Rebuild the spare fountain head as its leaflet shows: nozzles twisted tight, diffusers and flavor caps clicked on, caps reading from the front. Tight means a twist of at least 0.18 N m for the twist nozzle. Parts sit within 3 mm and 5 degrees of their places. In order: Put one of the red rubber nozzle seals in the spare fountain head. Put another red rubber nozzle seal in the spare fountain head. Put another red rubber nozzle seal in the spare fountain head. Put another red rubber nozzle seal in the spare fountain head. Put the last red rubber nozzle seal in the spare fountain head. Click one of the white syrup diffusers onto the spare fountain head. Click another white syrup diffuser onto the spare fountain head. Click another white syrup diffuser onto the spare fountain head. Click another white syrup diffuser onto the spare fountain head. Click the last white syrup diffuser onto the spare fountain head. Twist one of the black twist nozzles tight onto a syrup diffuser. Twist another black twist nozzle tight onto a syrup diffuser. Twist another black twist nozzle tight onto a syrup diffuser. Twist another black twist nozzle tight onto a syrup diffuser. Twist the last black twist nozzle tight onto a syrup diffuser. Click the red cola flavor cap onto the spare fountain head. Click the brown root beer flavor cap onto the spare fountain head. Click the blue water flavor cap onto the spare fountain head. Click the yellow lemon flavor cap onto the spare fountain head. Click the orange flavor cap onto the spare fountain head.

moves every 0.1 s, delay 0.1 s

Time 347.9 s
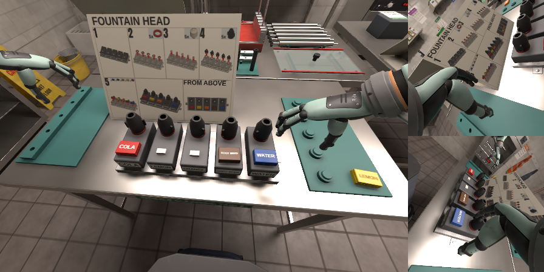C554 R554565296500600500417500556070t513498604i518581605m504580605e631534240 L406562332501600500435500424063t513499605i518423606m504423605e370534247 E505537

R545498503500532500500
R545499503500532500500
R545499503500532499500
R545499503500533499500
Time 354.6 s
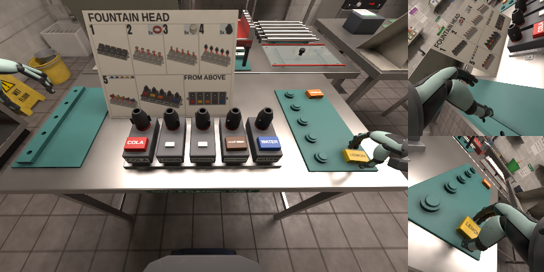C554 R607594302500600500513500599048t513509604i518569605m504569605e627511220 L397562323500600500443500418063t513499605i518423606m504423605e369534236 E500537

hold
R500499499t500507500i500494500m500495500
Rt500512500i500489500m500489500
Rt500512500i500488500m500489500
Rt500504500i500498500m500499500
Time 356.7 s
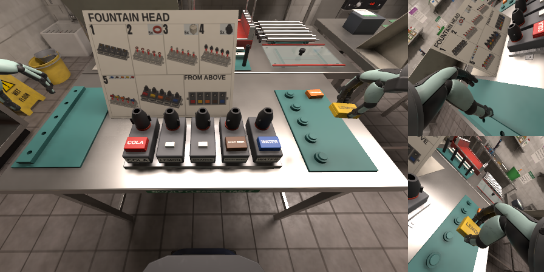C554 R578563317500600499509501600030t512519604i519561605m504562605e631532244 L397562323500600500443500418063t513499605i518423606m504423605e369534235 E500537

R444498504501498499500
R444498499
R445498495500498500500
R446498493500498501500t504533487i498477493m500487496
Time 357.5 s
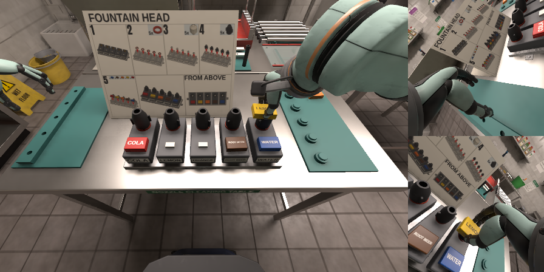C554 R530562314501600500504500600030t513519604i516561605m503561605e602533285 L397562323500600500443500418063t513499605i518423606m504423605e369534235 E500537

R447498488500498501500t504531488
R448498488500498501500i500479493m501489496
R448499488t503530488e448491517
R448500488500498501500e447494513
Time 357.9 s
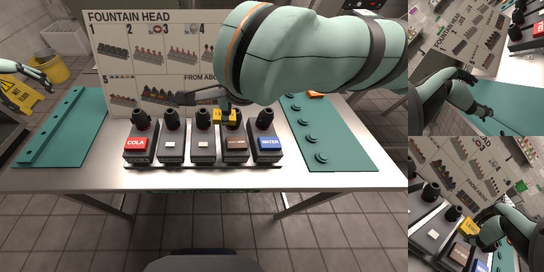C554 R506562309501600500502500600030t514519604i516561605m504561605e580526294 L397562323500600500443500418063t513499605i518423606m504423605e369534235 E500537

R448503488t502532488i501478493e448499510
R450508489500498501500t502534486i501477492m500488496
R458518491t503535485i500476492
R468525492
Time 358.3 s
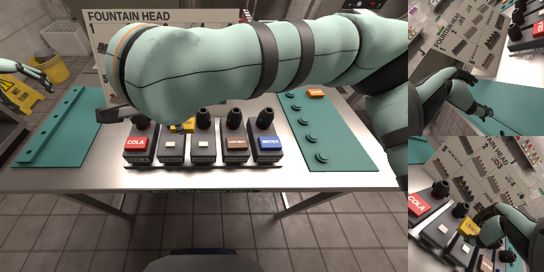C554 R485567304502600500499500600030t513519604i518561605m504561605e558525296 L397562323500600500443500418063t513499605i518423606m504423605e370534235 E500537

R482524495
R494518498e494522503
R500512499t503534486i500477492
R501507499
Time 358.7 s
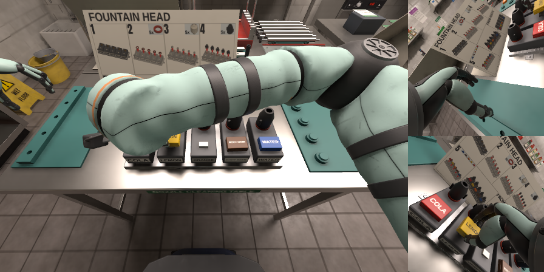C554 R480576303501600500499500600030t513519604i517561605m503561605e552532297 L397562323500600500443500418063t513499605i518423606m504423605e370534235 E500537

R501504499
hold
hold
hold
R502499499
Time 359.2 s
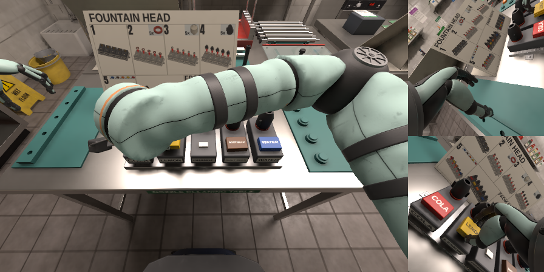C554 R479578304501600500499500600030t512519604i517561605m503561605e552534298 L397562323501600500443500418063t513499605i518423606m504423605e370534235 E500537

hold
R501499499
R500500500501499500500
R500503500
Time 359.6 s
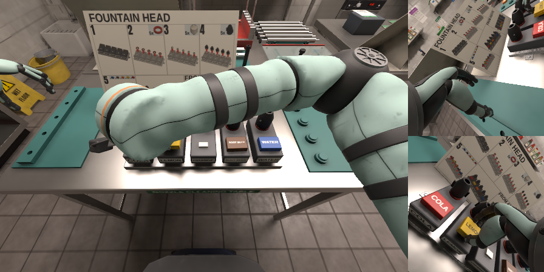C554 R480578304501600500499500600030t512519604i517561605m503561605e552534298 L397562323500600500443500418063t513499605i518423606m504423605e370534235 E500537

R501505499
R501506499
R501506499
R501506499
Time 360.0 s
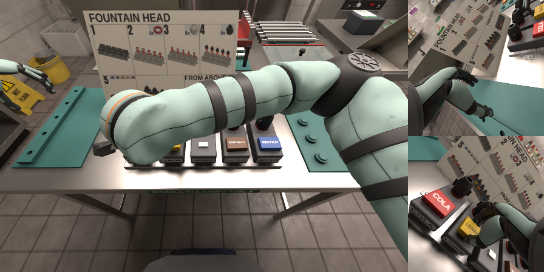C554 R479581304501600500498500600030t512519604i517561605m503561605e552536298 L397562323500600500443500418063t513499605i518423606m504423605e370534235 E500537

R501506499
R501506499499500500500
hold
R502503500t504535485
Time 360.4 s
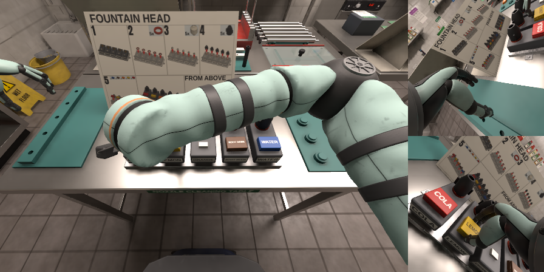C554 R479582304500600501498499600030t512518604i517560605m503561605e552537299 L397563324500600500443500418063t513499605i518423606m504423605e370535236 E500537

R502498500
R501497499t504536484i500477492
R501497499
Ri499477492
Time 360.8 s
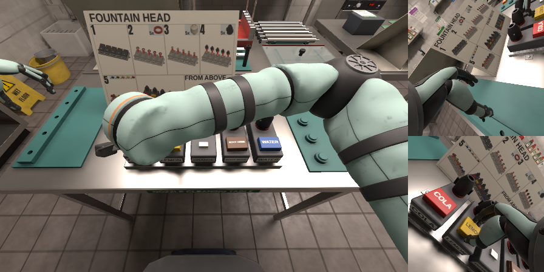C554 R479581304501600500498500600030t512518604i518560605m503561605e553536298 L397563323501600500443500418063t513499605i518423606m504423605e370534235 E500537

Rt504536485
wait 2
Rt503534486i500478493
Rt501519495i500489497m500494498
R502499499t500501500i499500500m500499500
Rt500499500i499501500m500501500
